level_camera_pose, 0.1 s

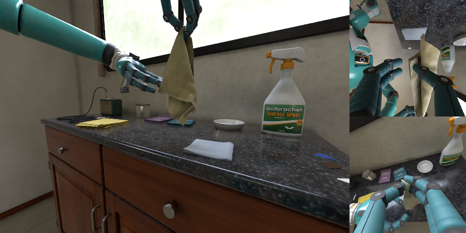R 28 -166 371, 32 61 72, 79 25 -56, 0, tips 0 -4 143, 12 0 145, -12 2 147. L -46 -32 367, 73 47 -50, 57 0 82, 21, tips 0 19 145, 12 -19 146, -12 -19 146. Head 33 8. Camera 941, 0 14 99, 100 0 0
R507459343532561572579525444000t500500500i500500500m500500500 L488492342573547450557500582021t500500500i500500500m500500500 E500500

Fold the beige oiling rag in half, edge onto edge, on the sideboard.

Rt500522486i500483490m500478487 L491493340573547450557500582015t500495499i500503499m500503499
